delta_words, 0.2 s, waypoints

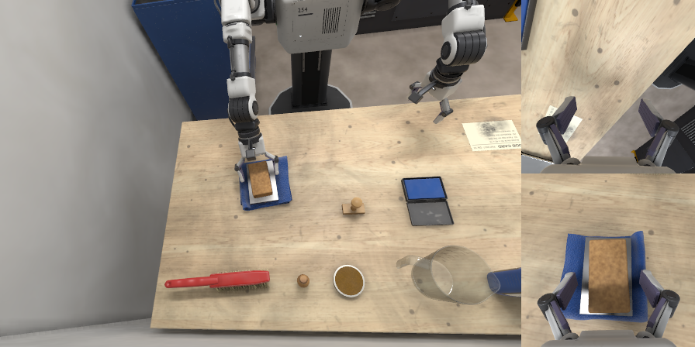R -105 753 348, 10 82 -57, -99 0 -17, 96. L 400 706 520, 0 100 1, -50 -1 87, 96. Camera 804, -12 90 43, 99 13 0

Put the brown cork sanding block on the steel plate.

R up 22 away 1 L right 0 tipaway 0
